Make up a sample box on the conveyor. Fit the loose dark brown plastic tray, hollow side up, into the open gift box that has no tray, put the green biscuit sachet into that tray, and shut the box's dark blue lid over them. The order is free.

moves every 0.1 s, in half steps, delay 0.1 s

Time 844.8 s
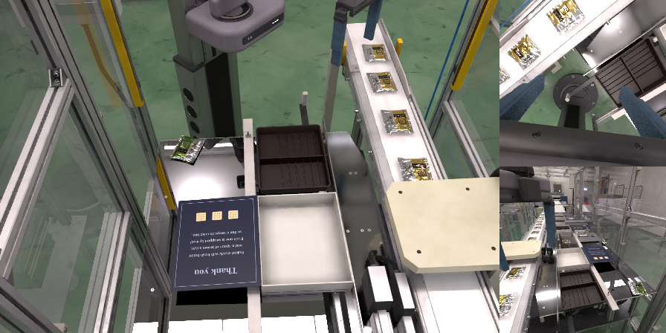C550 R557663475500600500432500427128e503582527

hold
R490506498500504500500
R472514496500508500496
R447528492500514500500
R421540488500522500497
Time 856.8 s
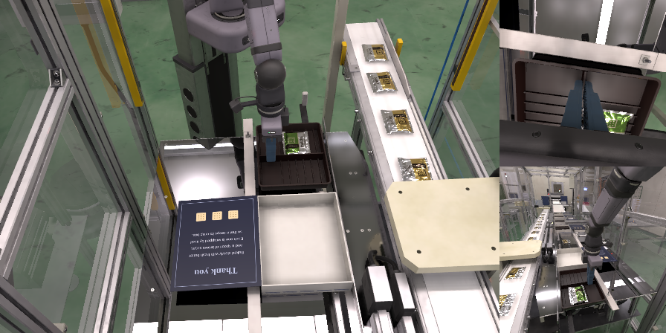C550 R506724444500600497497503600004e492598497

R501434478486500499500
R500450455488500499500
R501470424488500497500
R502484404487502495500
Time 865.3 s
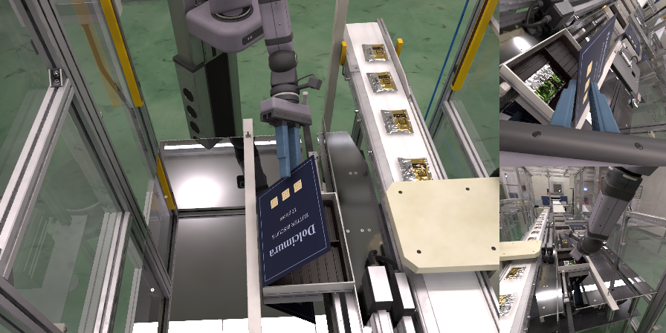C550 R518698403503551414433437461022e499596502

R545560500498470551500
R531550499499474541500
R522544501498478534500
R514536501497484528500
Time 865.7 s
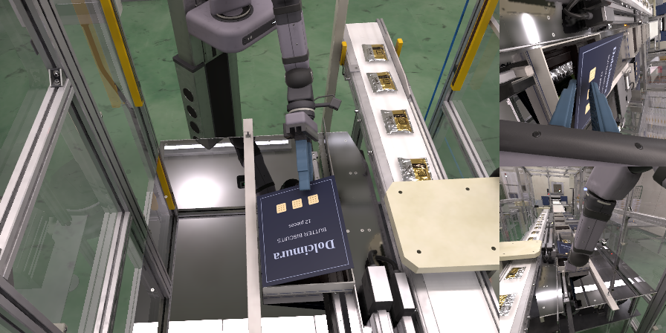C550 R527710403503551414470419451022e507605496

R508522502498492516500
hold
hold
hold
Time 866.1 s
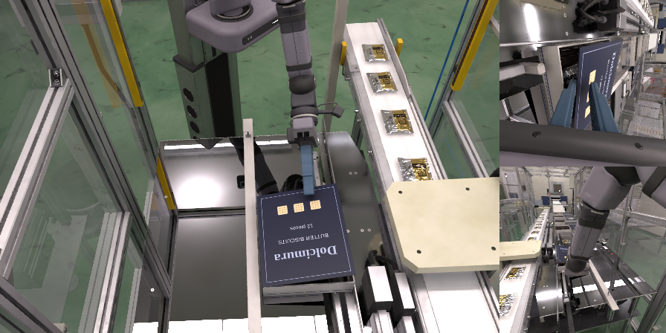C550 R528714403503550414481415450022e510610494

R499494512502498500500
R500488527501498502500
R502486537499498504500
R500490543499498506520
R499478549
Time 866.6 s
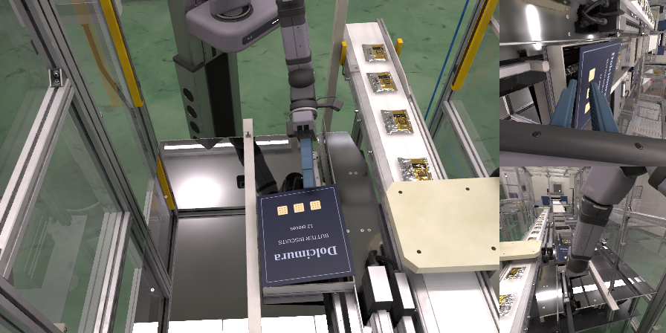C550 R528712408503551414483415450022e510607497

R498462553500498500540
R498434553500500500540
R498418551500500500537
R499428541
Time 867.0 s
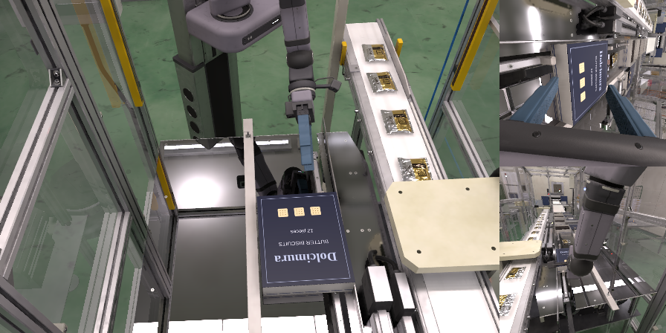C550 R528703419503550414484415450082e509597506

R497448528
R501474513
hold
R500500500
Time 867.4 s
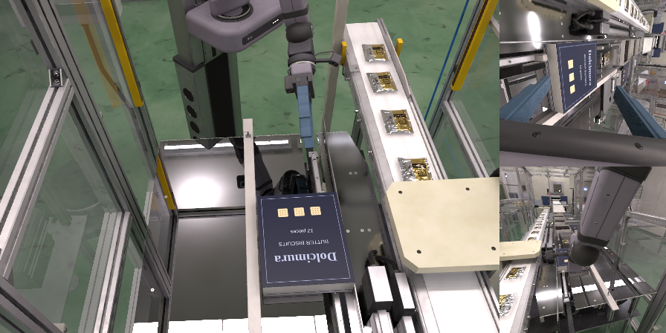C550 R528692426504550414485415450109e504588516

hold
hold
hold
hold
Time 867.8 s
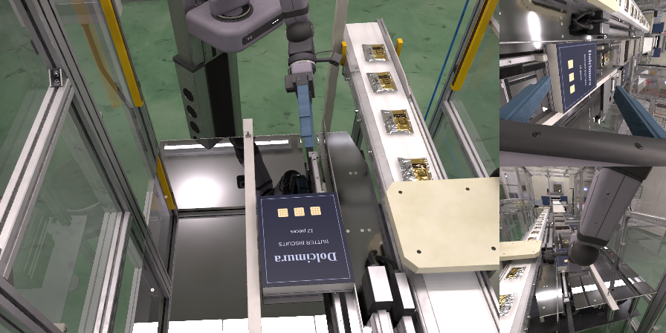C550 R528692426503550414485415450109e504588516

hold
hold
hold
hold
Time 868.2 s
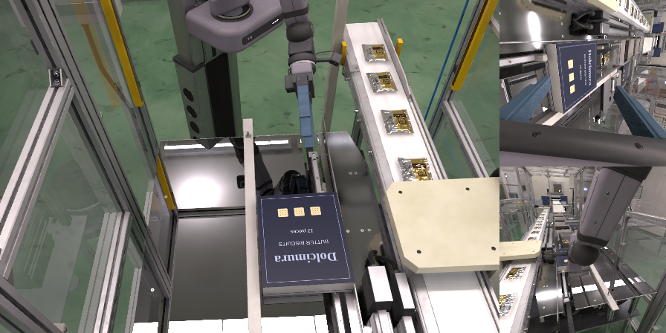C550 R528692426503550414485415450109e504588516

done
